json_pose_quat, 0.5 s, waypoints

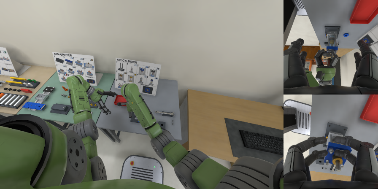R 430 123 149, 0 0 -100, 97 26 0, 15, tips 18 -16 131, 18 15 131, -18 16 131, -18 -16 131. L 449 281 202, 0 -65 -76, 100 0 0, 126, tips 18 74 147, 18 -74 147, -18 -74 147, -18 74 147. Base. Camera 105 13 833, 58 8 -81, 14 -99 0
{"right": {"position": [0.430, 0.123, 0.149], "rotation": [0.000, -0.609, -0.793, -0.003], "gripper": 0.015, "thumb": [0.018, -0.016, 0.131], "index": [0.018, 0.015, 0.131], "middle": [-0.018, 0.016, 0.131], "ring": [-0.018, -0.016, 0.131]}, "left": {"position": [0.449, 0.281, 0.202], "rotation": [0.242, 0.665, 0.663, -0.244], "gripper": 0.126, "thumb": [0.018, 0.074, 0.147], "index": [0.018, -0.074, 0.147], "middle": [-0.018, -0.074, 0.147], "ring": [-0.018, 0.074, 0.147]}, "base": [0.000, 0.000, 0.000]}

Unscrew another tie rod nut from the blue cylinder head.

{"right": {"rotation": [0.000, -0.608, -0.794, -0.003], "gripper": 0.000, "thumb": [0.018, -0.007, 0.131], "index": [0.018, 0.006, 0.131], "middle": [-0.018, 0.012, 0.130], "ring": [-0.018, -0.011, 0.131]}, "left": {"position": [0.449, 0.281, 0.201]}}
